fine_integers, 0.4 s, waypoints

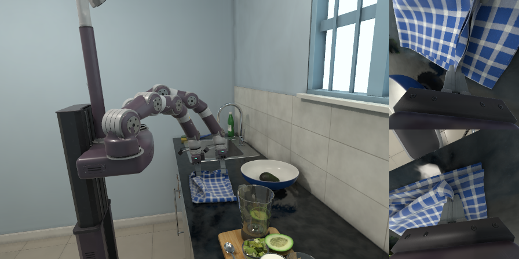R 379 216 951, 9 0 -100, 17 99 1, 4. L 518 204 948, 0 -44 -90, 0 90 -44, 4. Camera 213 -1038 1513, 12 96 -24, 99 -14 -6
37894,21558,95055,2563,30415,105,381,51791,20376,94796,53,-30586,7020,362

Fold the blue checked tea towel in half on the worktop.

37884,21378,95048,2584,30416,108,0,51786,20186,94775,53,-30592,7012,0
